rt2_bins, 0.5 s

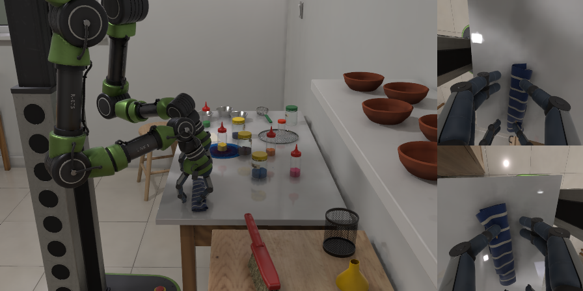R 323 -60 30, -19 -2 -98, -98 -8 19, 31, tips 0 -25 146, 12 23 147, -12 23 147. L 311 93 54, -15 -1 -99, 98 8 -15, 31, tips 0 25 146, 12 -23 147, -12 -24 147. Base. Camera 507 -1347 728, -7 93 -37, 100 7 -1

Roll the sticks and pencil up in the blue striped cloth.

0 128 128 129 128 128 128 192 128 128 128 128 128 128 128 128 128 115 135 112 128 128 128 192 128 128 128 128 128 128 128 128 128 128 128 128
